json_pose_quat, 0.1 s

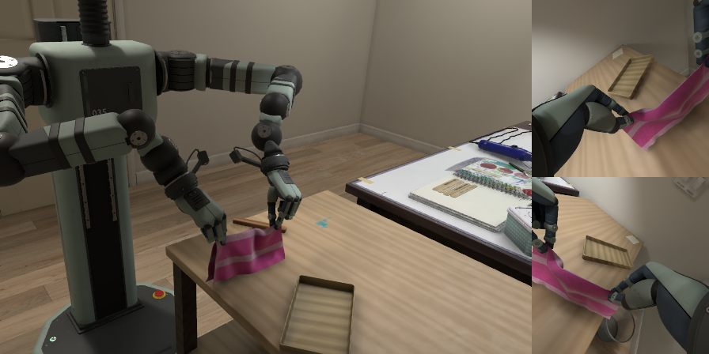R 551 25 100, 4 30 -95, 100 3 5, 0, tips 13 33 105, 15 43 105, 5 38 53, -8 36 47. L 552 170 88, 7 -29 -95, -100 -8 -5, 0, tips 14 -31 105, 14 -43 105, 5 -38 53, -8 -36 47. Camera 1144 -387 544, -69 61 -39, 64 76 5
{"right": {"position": [0.551, 0.025, 0.100], "rotation": [0.090, -0.686, -0.711, -0.124], "gripper": 0.000, "thumb": [0.013, 0.033, 0.105], "index": [0.015, 0.043, 0.105], "middle": [0.005, 0.038, 0.053], "ring": [-0.008, 0.036, 0.047]}, "left": {"position": [0.552, 0.170, 0.088], "rotation": [0.081, 0.723, -0.674, 0.127], "gripper": 0.000, "thumb": [0.014, -0.031, 0.105], "index": [0.014, -0.043, 0.105], "middle": [0.005, -0.038, 0.053], "ring": [-0.008, -0.036, 0.047]}}

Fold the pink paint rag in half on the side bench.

{"right": {"position": [0.572, 0.010, 0.105], "rotation": [0.077, -0.690, -0.707, -0.138], "thumb": [0.015, 0.052, 0.097], "index": [0.017, 0.025, 0.097]}, "left": {"position": [0.571, 0.159, 0.102], "rotation": [0.065, 0.710, -0.687, 0.139], "thumb": [0.015, -0.051, 0.097], "index": [0.018, -0.025, 0.097]}}
